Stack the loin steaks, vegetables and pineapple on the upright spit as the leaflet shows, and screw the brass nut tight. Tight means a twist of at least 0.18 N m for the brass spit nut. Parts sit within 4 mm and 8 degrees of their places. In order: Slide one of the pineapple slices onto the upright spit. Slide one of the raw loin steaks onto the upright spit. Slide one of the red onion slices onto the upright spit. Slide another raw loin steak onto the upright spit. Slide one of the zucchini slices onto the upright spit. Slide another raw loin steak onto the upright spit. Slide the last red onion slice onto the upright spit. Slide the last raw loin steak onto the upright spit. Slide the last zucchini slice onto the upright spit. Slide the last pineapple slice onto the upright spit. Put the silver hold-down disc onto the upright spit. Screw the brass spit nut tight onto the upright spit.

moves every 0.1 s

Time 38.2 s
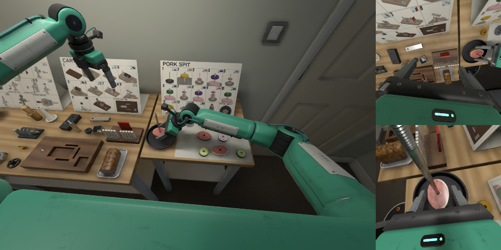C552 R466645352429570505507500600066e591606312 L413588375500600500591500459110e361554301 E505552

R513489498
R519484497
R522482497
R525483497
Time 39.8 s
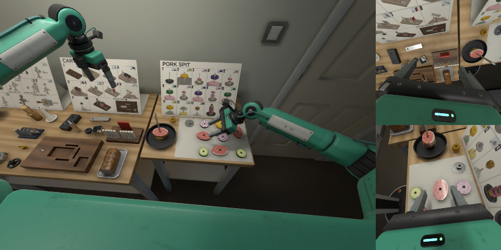C552 R531638351429571505507499600063e637595286 L413588375500600500591500459110e361554301 E505552

R546502499
R539504498
R530507499
R517511499
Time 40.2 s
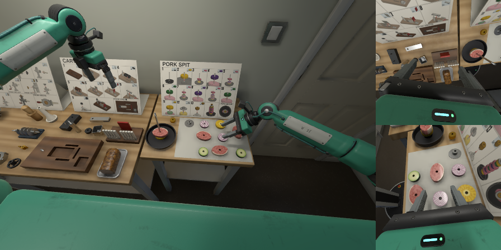C552 R547641351429571505507500600063e645593277 L413588375500600500591500459110e361554301 E505552

R506513500
R501508499
hold
hold
R500499499
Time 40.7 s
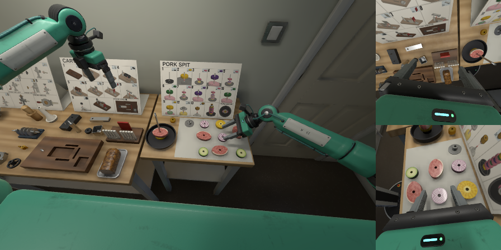C552 R548644351429571505507500600063e645594276 L413588375500600500591500459110e361554301 E505552

R499501499
R498506498
R498512497
R499514497
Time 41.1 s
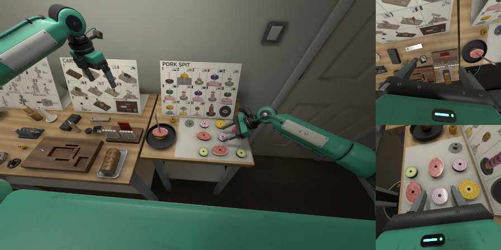C552 R547647350429571505507500600063e644595276 L413588375500600500591500459110e361554301 E505552

R500514498
R500513499
R500511499
R500505499500501500500
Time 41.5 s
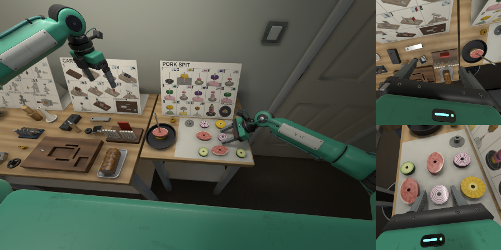C552 R547652350429571505507500600063e643598276 L413588375500600500591500459110e361554301 E505552

R500501499
hold
R500499498500500500494
hold
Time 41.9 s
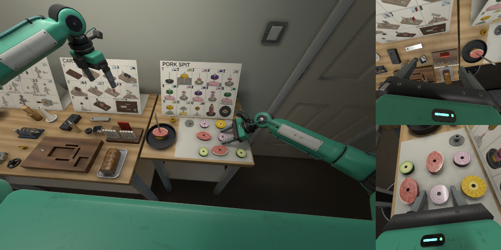C552 R547653350429571505508500600057e643598275 L413588375500600500591500459110e361554301 E505552

R500499499500500500494
hold
R500499499500500500494
hold
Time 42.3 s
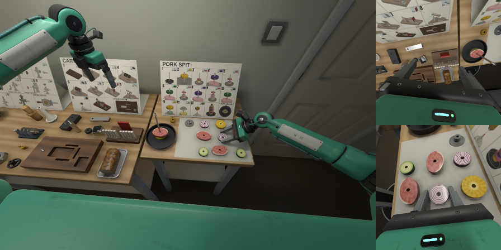C552 R546653350429571505508500600050e643598276 L413588375500600500591500459110e361554301 E505552

hold
hold
R501492499500500500494
R500484499
R499477499
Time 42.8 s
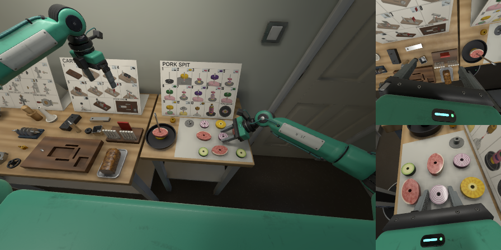C552 R546650350430571505508500600049e644597276 L413588375500600500591500459110e361554301 E505552

R496473499
R490472499
R482472499
R471473499e491493520
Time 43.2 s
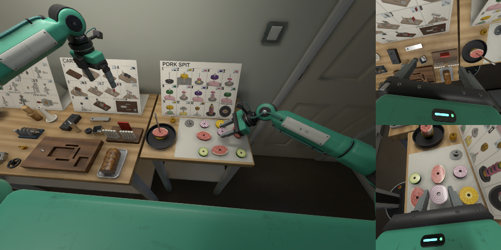C552 R542639350430571505508500600049e644593278 L413588375500600500591500459110e361554301 E505552

R463474499
R460474500
R460473500
R460472500
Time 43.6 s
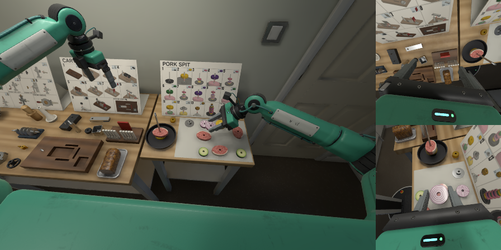C552 R528629350430571505508500600049e637591289 L413587375500600500591500459110e361554301 E505552

R459472499
R458472499
R458473500
R459473500
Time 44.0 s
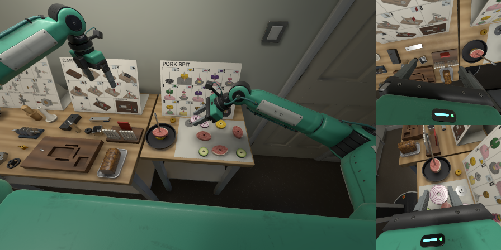C552 R507616351430571505507500600049e626589302 L413587375500600500591500459110e361554301 E505552

R460472499
R460472499
R460475500
R464483499
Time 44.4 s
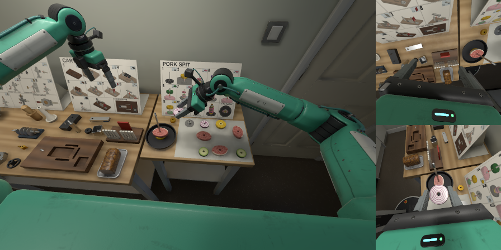C552 R489604351430571505507500600049e612584313 L413587375500600500591500459110e361554301 E505552

R469489499e473492516
R472494500
R473497500
R473501500
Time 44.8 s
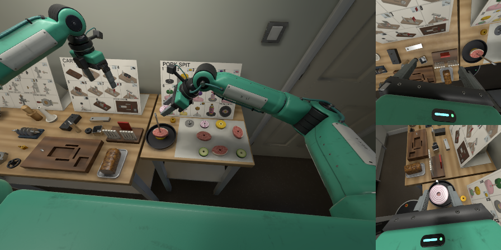C552 R476602351430571505507500600049e601582319 L413588375500600500591500459110e361554301 E505552

R474501499
R478501499
R484500498
R492500498
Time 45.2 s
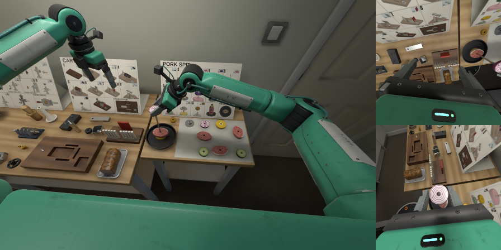C552 R466603351430571505508500600049e593582322 L413588375500600500591500459110e361554301 E505552

hold
hold
R502499499
hold
